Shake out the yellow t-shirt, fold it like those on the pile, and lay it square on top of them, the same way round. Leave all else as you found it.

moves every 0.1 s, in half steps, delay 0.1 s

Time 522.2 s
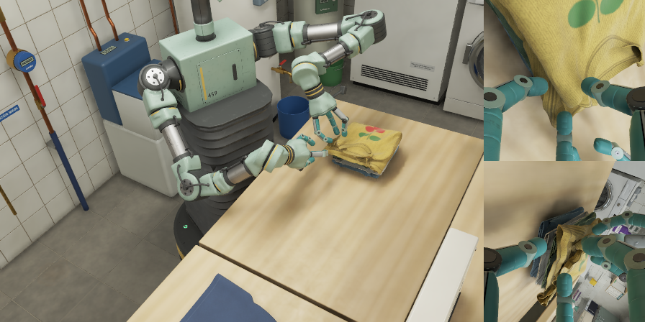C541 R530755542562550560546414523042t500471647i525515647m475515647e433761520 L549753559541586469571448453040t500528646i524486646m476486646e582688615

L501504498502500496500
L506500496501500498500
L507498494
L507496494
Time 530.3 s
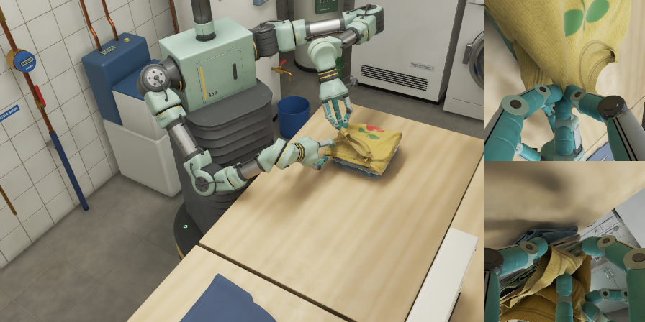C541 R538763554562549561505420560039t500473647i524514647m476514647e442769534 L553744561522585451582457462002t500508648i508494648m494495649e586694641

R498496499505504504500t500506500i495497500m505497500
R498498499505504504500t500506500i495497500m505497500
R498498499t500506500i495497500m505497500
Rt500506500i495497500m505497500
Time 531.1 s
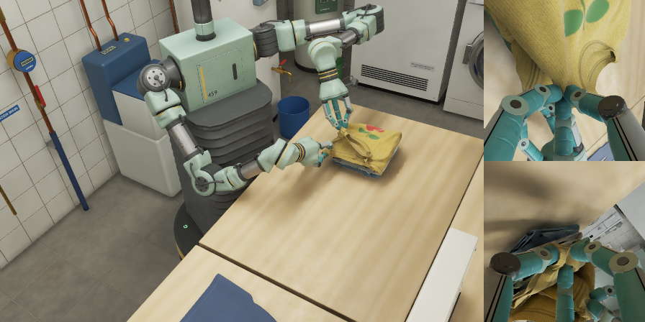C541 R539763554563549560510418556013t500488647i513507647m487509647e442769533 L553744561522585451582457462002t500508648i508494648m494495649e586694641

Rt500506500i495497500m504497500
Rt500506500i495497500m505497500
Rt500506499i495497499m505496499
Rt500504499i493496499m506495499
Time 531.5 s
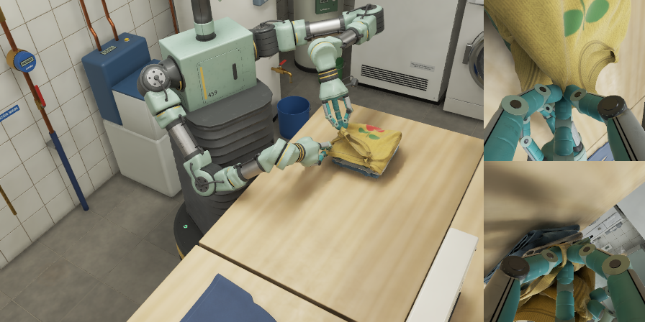C541 R539763554563549560510418556004t500492648i509506648m491507648e442769533 L553744561522585451582457462002t500508648i508494648m494495649e586694641

Rt500503498i497497498m507495498
Rt500509496i492495495m508494495
Rt500514493i486492491m513491491
Rt500517491i482489488m517489488
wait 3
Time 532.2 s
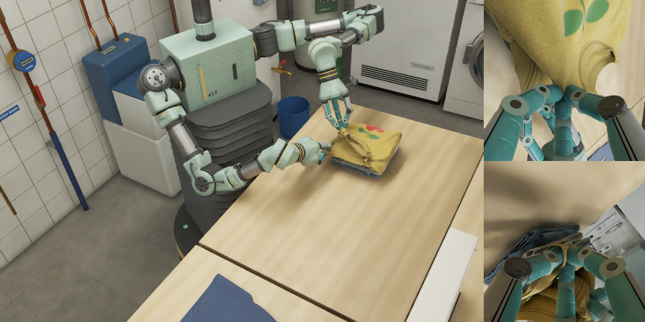C541 R539763554563549560510418556001t500493648i505507647m493507648e442769533 L553744561522585451582457462002t500508648i508494648m494495649e586694641

hold
Ri486488490
hold
R497496501505504504500
R496494498508506507500
R496492498513510512500
R496490498514512514500
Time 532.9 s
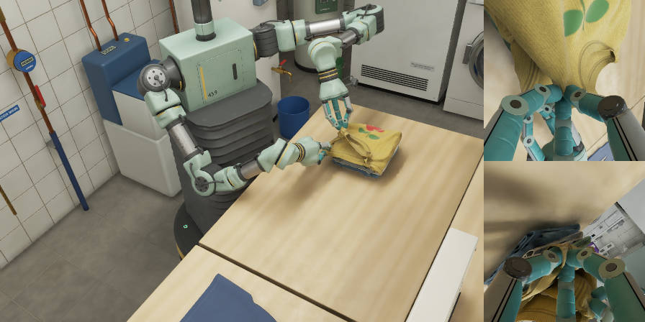C541 R539763554563549560514417554000t500493648i504507647m493507648e442768533 L553744561522585451582457462002t500508648i508494648m494495649e586694641

R498490499516512515500e506494496
R498488499517514518500
R498488499518514518500
R498488499520516519500
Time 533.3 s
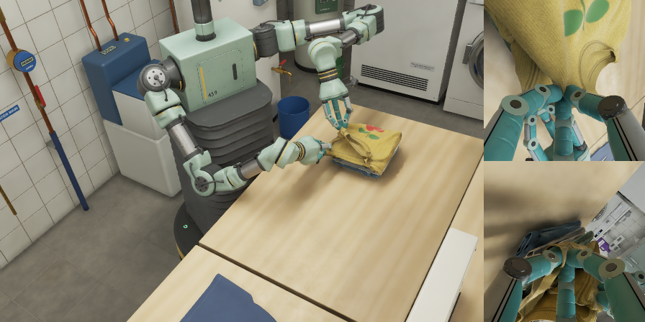C541 R539762554563549560526414543000t500493648i504507647m493507648e442767532 L553744561522585451582457462002t500508648i508494648m494495649e586694641

R499490497522518520500
R501490498524518521500
R501490498523518522500
R501490498523518522500
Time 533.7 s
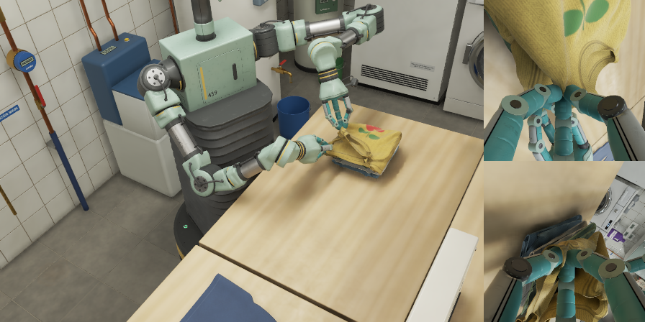C541 R539760553563549560543414525000t500493648i504507647m493507648e442765529 L553744561522585451582457462002t500508648i508494648m494495649e586694641

R501490498525520523500
R501488498527520524500e504492495
R499488497526522526500e505490493
R500488496526522526500
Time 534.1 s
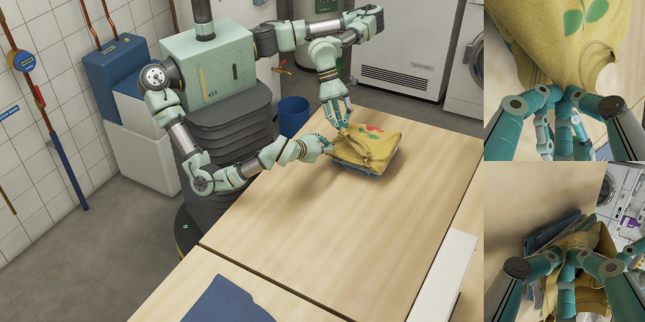C541 R540759553563549560558419505000t500493648i504507647m493507648e442764528 L553744561522585451582457462002t500508648i508494648m494495649e586694641

R502488496528522527500
R504488495528522527500
R504490495528522527500
R504490495528522527500
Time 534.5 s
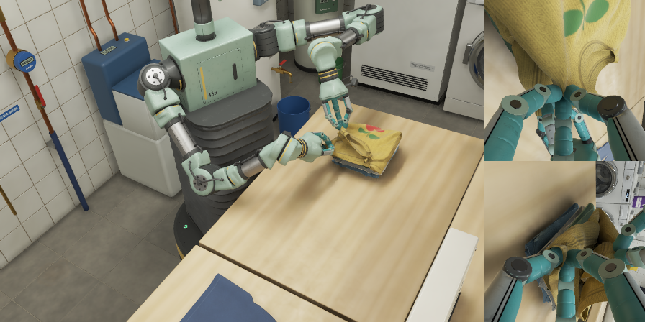C541 R541757552563549560569429486000t500493648i504507647m493507648e442762526 L553744561522585451582457462002t500508648i508494648m494495649e586694641

R502490494528522527500
R504490495528522527500
R504490495528522527500
R505490493528522527500e509488495
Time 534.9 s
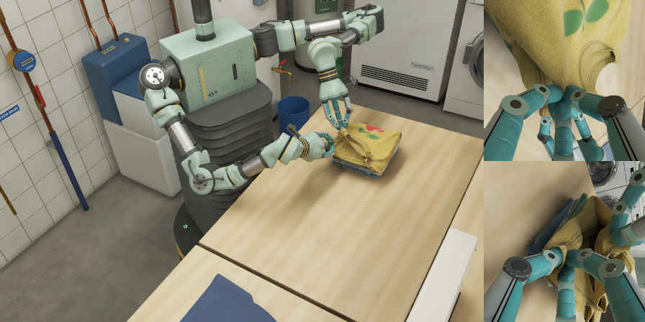C541 R542756551563550560576446465000t500493648i504507647m493507648e442759524 L553744561522585451582457462002t500508648i508494648m494495649e586694641

R504494495528522527500
R506496496528522527500
R506496496528522527500
R506496496527520524500
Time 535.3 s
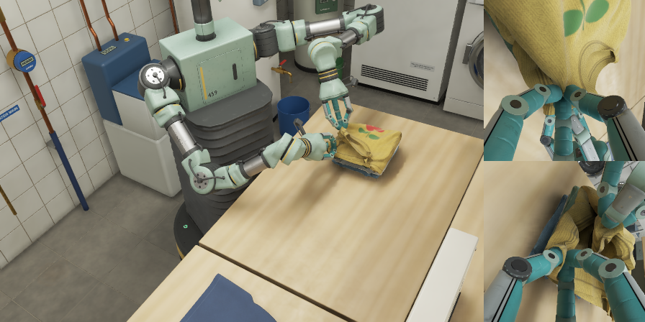C541 R543756550563549560578467446000t500493648i504507647m493507648e443757523 L553744561522585451582457462002t500508648i508494648m494495649e586694641

R503498493525520523500
R503498493525520523500
R502498494523520522500
R502496494523518522500
